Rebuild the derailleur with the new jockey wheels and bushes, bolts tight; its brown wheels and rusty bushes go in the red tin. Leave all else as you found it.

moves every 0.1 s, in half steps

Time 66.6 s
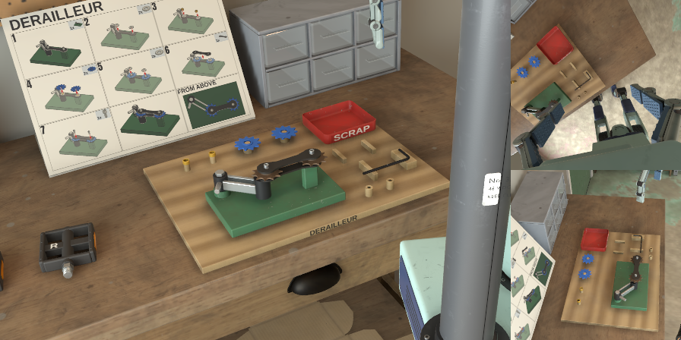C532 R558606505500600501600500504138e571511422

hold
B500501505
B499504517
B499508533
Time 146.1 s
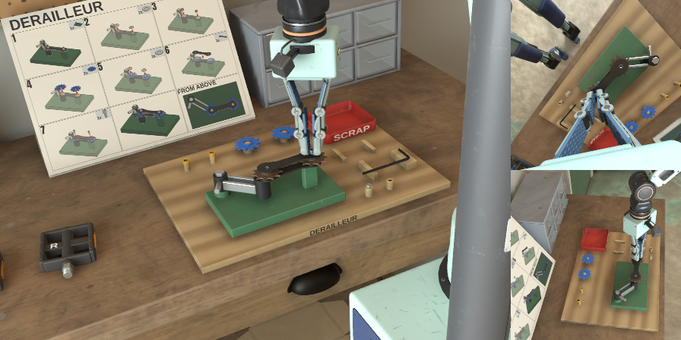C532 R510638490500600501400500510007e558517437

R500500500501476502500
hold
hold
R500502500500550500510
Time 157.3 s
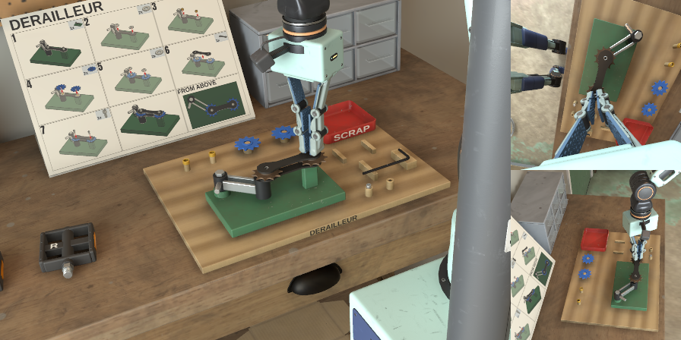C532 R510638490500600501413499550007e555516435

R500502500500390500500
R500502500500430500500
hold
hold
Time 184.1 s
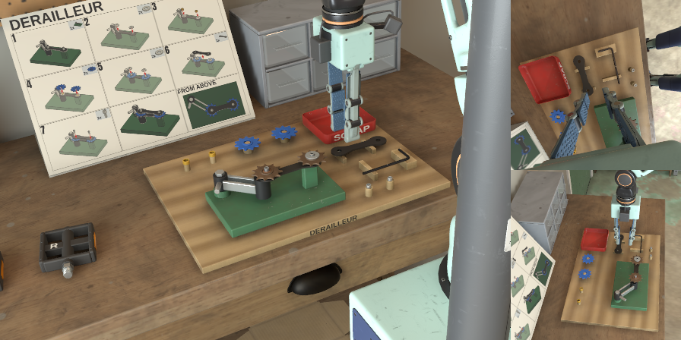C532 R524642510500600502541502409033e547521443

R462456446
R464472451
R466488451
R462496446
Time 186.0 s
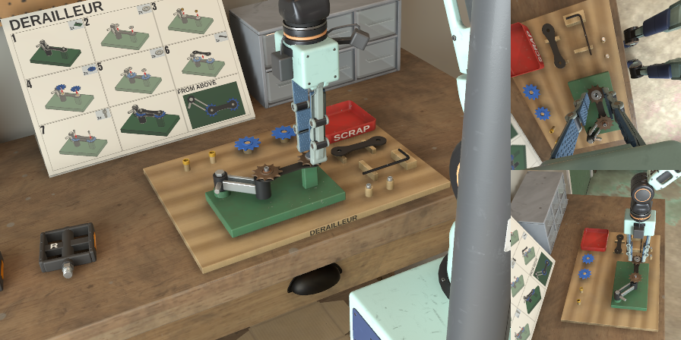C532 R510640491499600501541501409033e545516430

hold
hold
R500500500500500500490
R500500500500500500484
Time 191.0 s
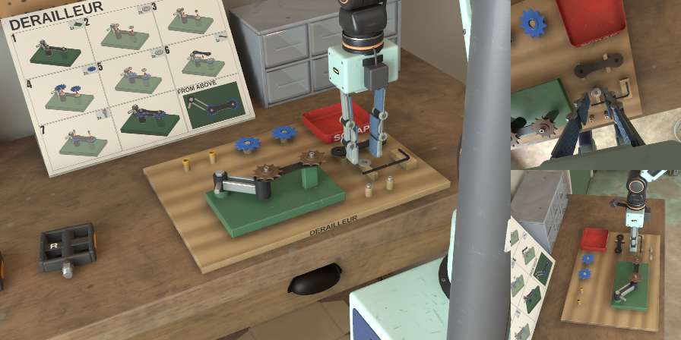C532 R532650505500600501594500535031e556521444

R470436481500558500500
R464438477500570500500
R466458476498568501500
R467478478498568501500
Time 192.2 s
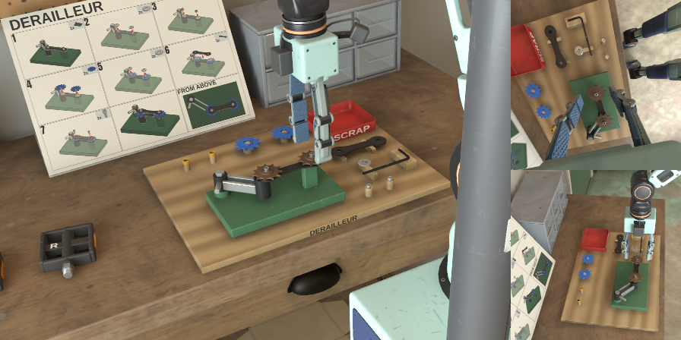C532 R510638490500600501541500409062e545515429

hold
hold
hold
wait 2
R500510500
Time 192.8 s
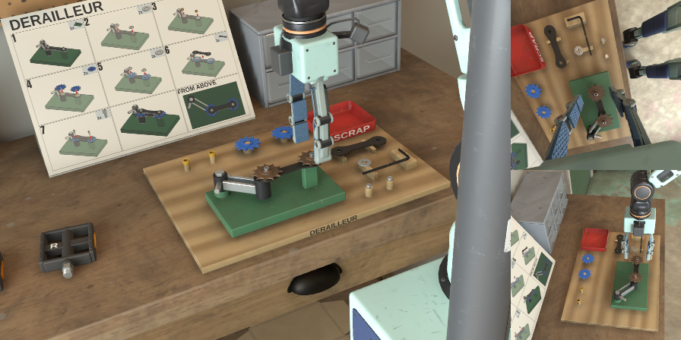C532 R510638490500600501541501409062e545515429

R500518500
R500518500
R500514500
hold
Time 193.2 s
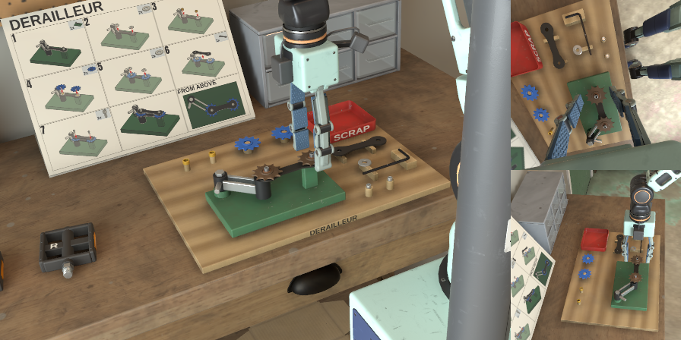C532 R510641490500600500541500409062e544516431

R500504500
hold
hold
R500500500500500500478
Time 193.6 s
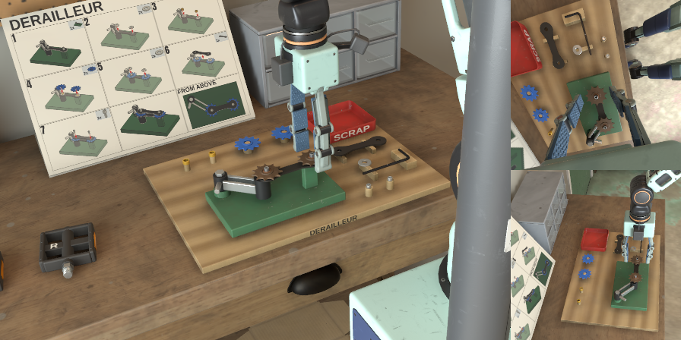C532 R510642490500600500541500409062e544516431

hold
hold
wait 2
R500500500500500500492
hold
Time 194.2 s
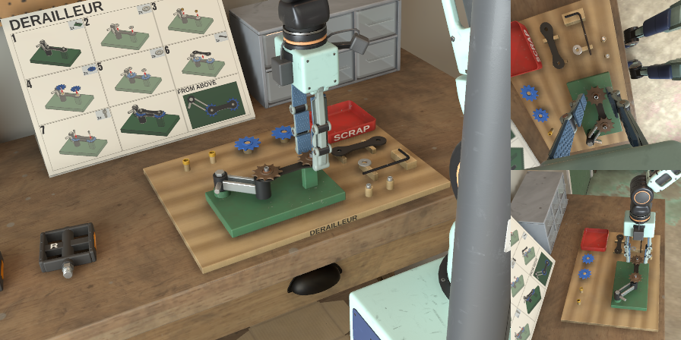C532 R510642490500600500541500409047e544516431

hold
R500494500
R500490500
hold
hold
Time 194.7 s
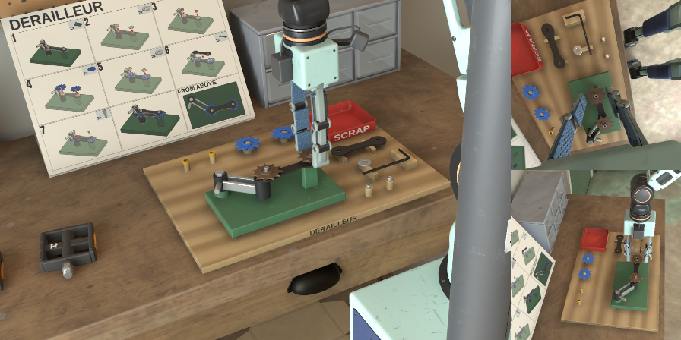C532 R510640490500600501541501409047e545516430

hold
hold
hold
hold
hold
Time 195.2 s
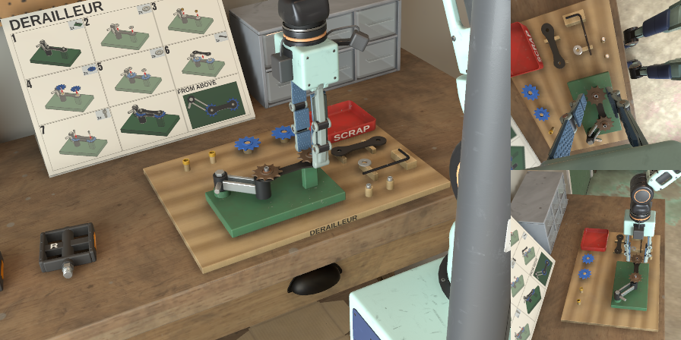C532 R510640490500600500541500409047e545516430

R501500497515500507500
R502502495528500513500
R502498495533500516500
R501500496531500515500
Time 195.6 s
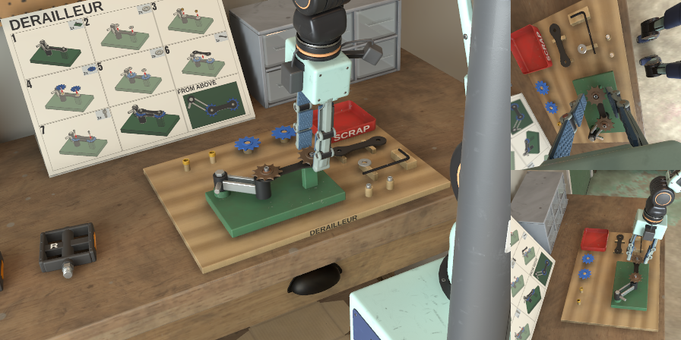C532 R511641489490597521540523411047e549513421

R501500496522500509500
R499500498508500504500
R499502503490500495500
R498500507474500488500
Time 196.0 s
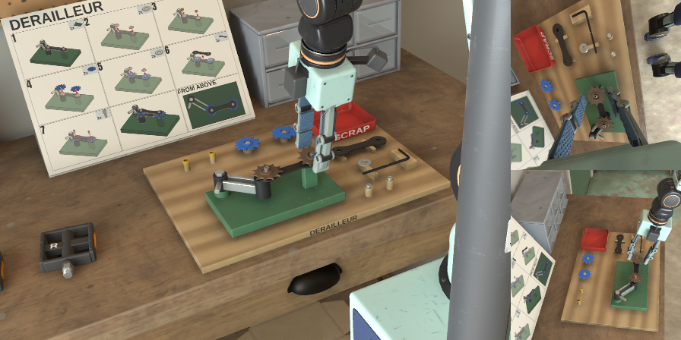C532 R511641489490597522540524412047e550512418

R498500507467500486500
R498500505467500486500
R499500503480500490500
R498500501489500493500
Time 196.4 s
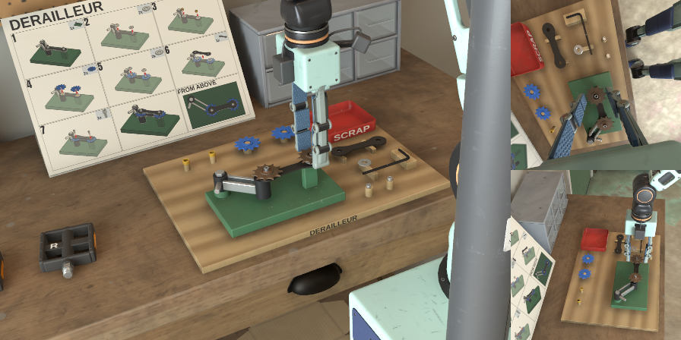C532 R510641490499600502541502409047e545515429

hold
hold
hold
hold
hold
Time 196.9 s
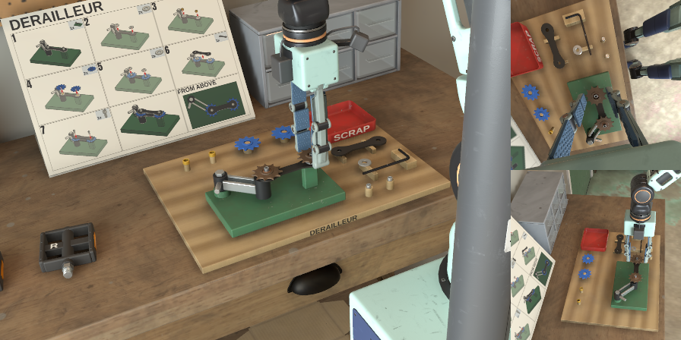C532 R510641490500600501541501409047e544516430

hold
hold
R500490500
R501480502
R505476513
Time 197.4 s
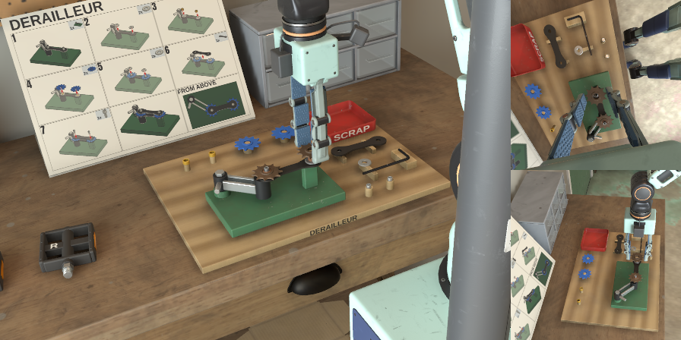C532 R510638491500600501541501409047e545515429

R510482528
R520492557
R529504581
R531514595
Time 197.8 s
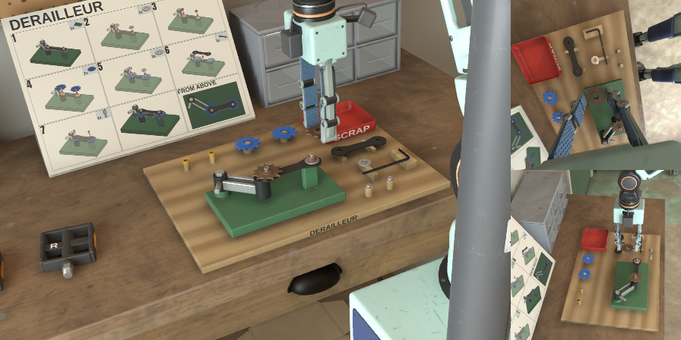C532 R515637505500600500541500409047e545518435

R532520597
R535524598
R535530598
R532532597e508548571
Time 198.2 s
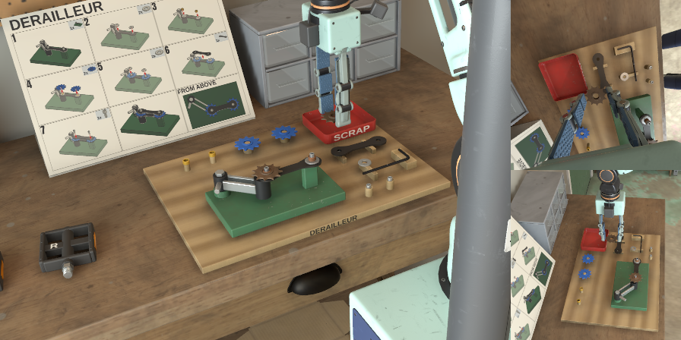C532 R523642526500600500541500409047e543527451

R531530595
R531528587
R526524580
R517518555
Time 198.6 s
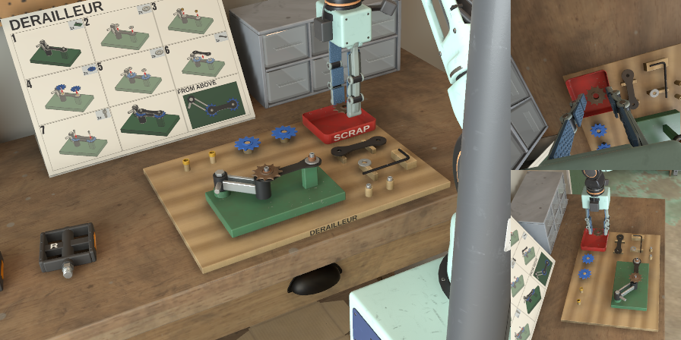C532 R529648545500600500541500409047e545539466

R512510534
R505504515
hold
hold
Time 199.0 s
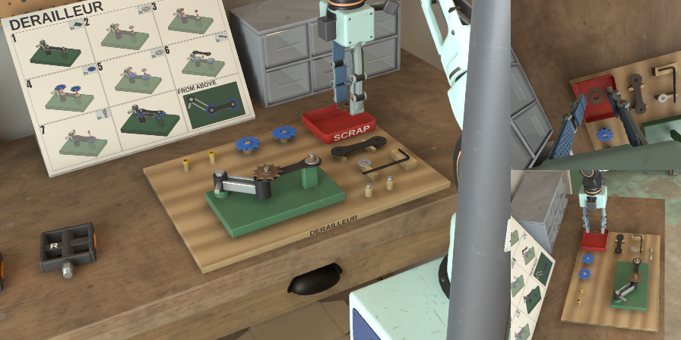C532 R531649548500600501541501409047e546542469

hold
hold
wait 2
R500516500
R500530500
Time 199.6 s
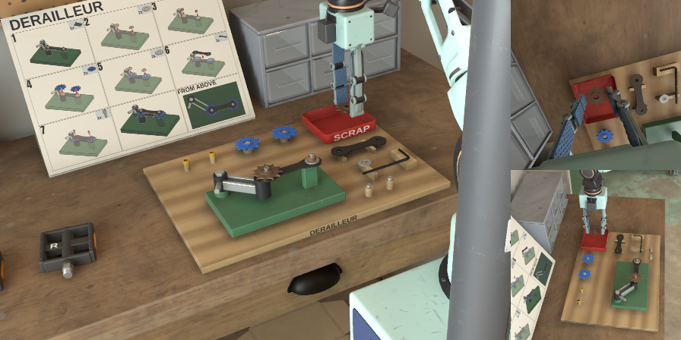C532 R531651547500600501541501409047e546543469

R500536500
R500530500
R500520500
R500510500
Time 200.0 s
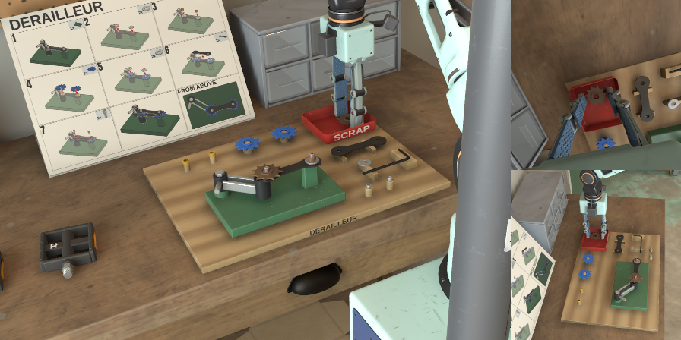C532 R531657548500600501541501409047e545545471

hold
hold
hold
R500500500500500500510
R500500500500500500508
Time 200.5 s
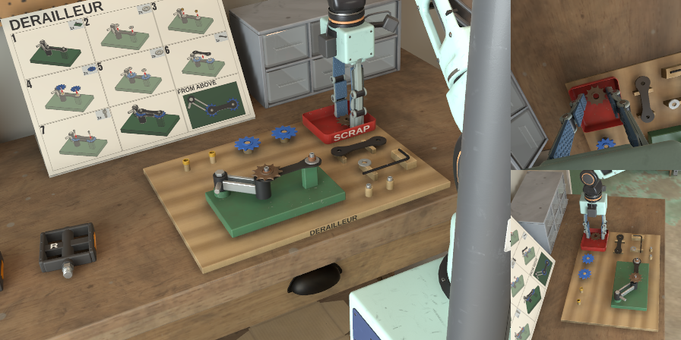C532 R531657548500600501541501409050e545546471

hold
hold
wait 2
R500494500
R500486500
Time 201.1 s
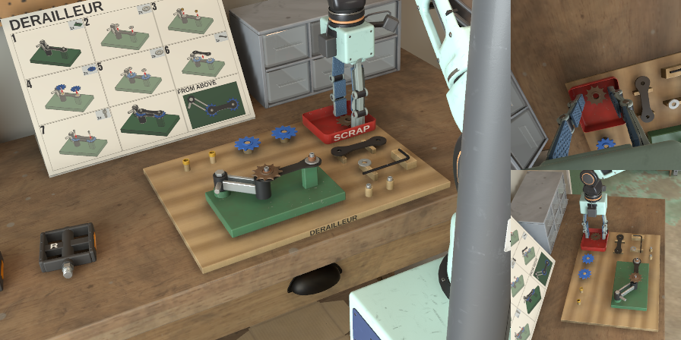C532 R531657548500600501541501409056e545545471

R500478500
R497472499
R493468486
R489468468500500500470
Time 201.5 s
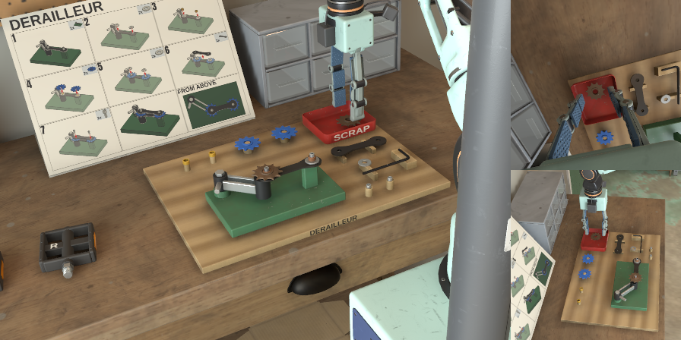C532 R530651546500600501541501409056e545542468

R479468442
R473470416
R468470403
R467470399
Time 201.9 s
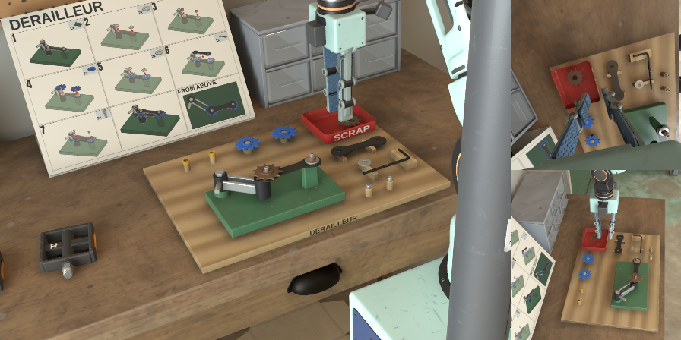C532 R524644530500600502541502409026e544530455

R467470399
R467470399
R468474403
R468480409
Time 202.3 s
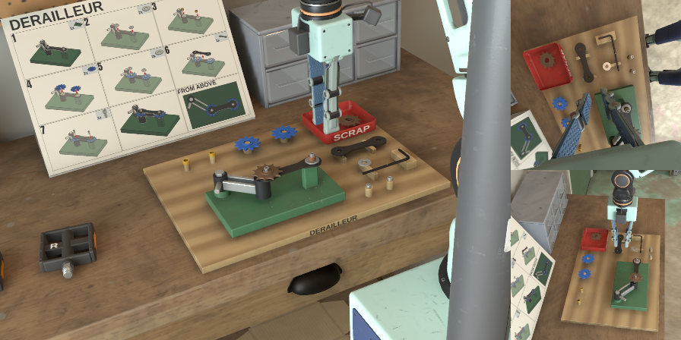C532 R517638508500600502541502409026e544519438

R471490417
R473496423
R481502447
R489504470
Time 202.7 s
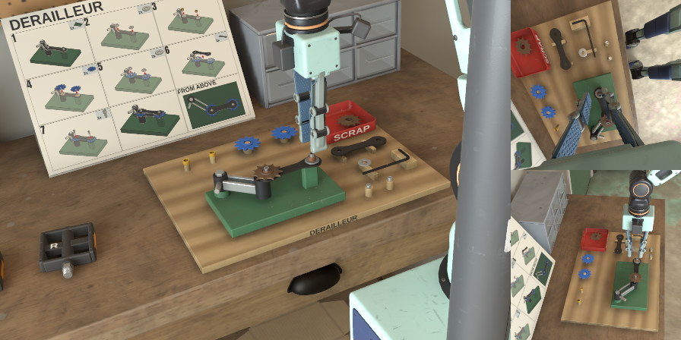C532 R511637492500600502541502409026e545515428

R496504489
R499502496498500501500
hold
hold
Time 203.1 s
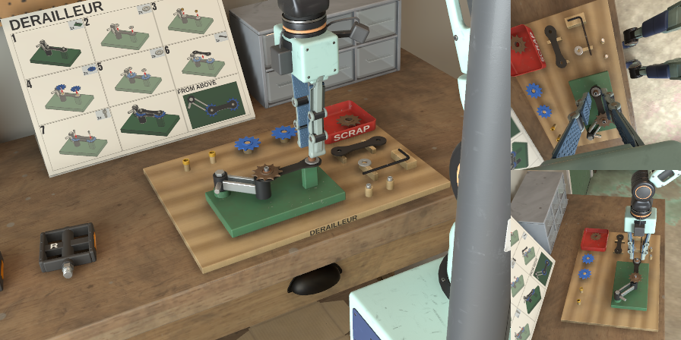C532 R510637490500600501541501409026e545515428

hold
hold
hold
R500510500
R500518500
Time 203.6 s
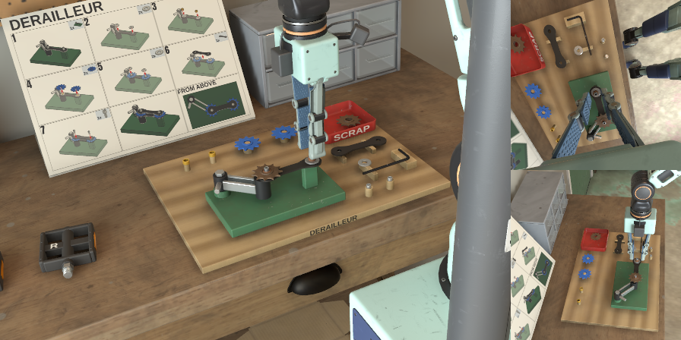C532 R510639490500600501541501409026e545515428

R500520500
R500516500
R500510500
hold
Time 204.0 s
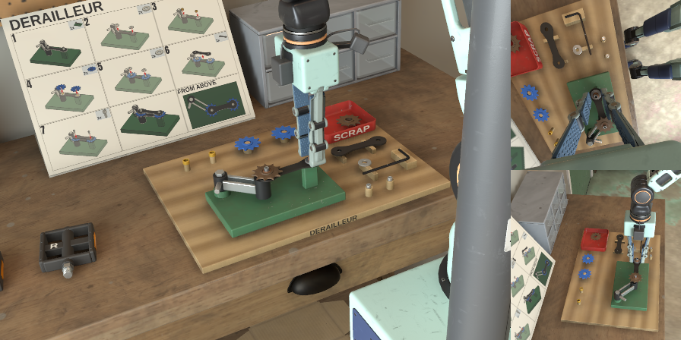C532 R510641490500600501541501409026e544516430

hold
R500500500500500500482
hold
hold
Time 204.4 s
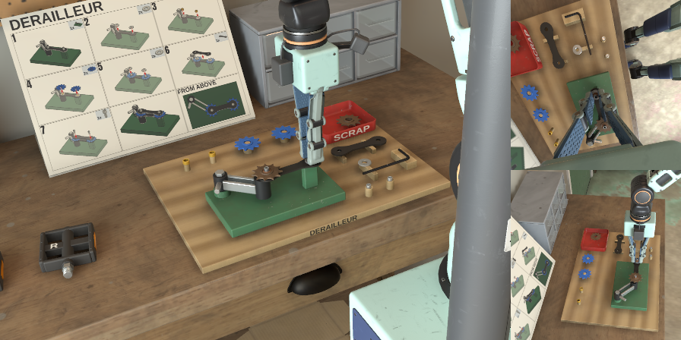C532 R510642490500600501541501409012e544516430

hold
hold
hold
R500496500500500500504
R500490500
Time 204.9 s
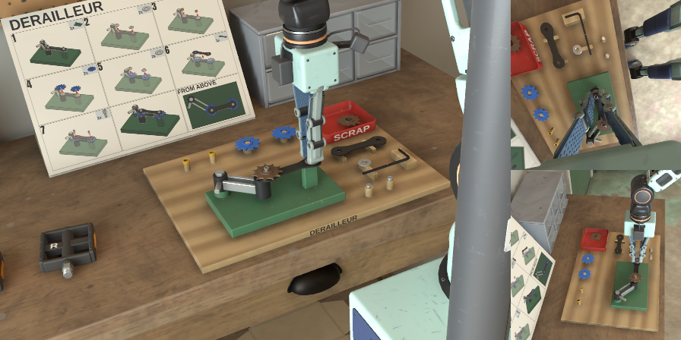C532 R510641490500600501541501409012e544516430

R500484500
R501480502
R501478515
R505482532
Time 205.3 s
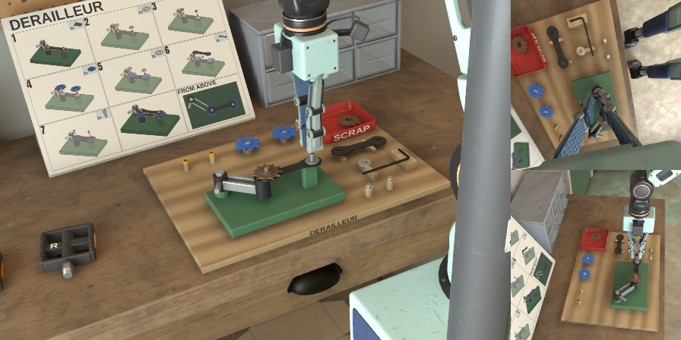C532 R511636493500600501541501409012e545515429

R507496563
R510510590
R513522604e489538578
R515530607
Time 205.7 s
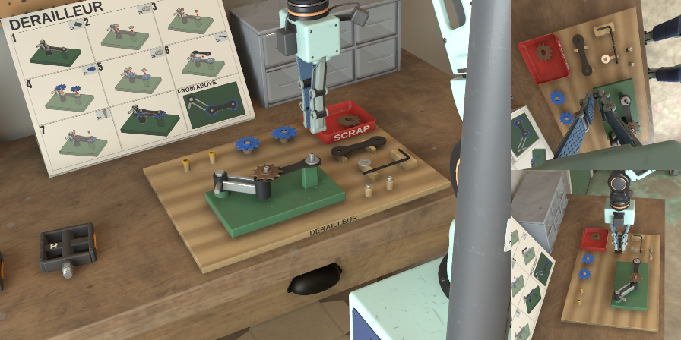C532 R513639512500600500541500409012e543521441

R514534605
R512536606
R511534598
R512530589
